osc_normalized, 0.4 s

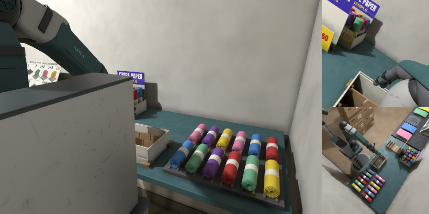R 152 -447 106, 17 -11 -98, -5 -99 11, 88, tips 15 -4 125, 21 96 127, 4 103 125. Base. Camera -340 172 432, 43 -85 -32, -89 -45 0

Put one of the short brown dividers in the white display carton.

[0.402, -0.076, 0.007, -0.018, -0.151, 0.044, -0.55, 0.001, 0.018, -0.002, -0.002, -0.054, -0.002, 0.000, -0.063, 0.000, 0.000, 0.000, 0.000]
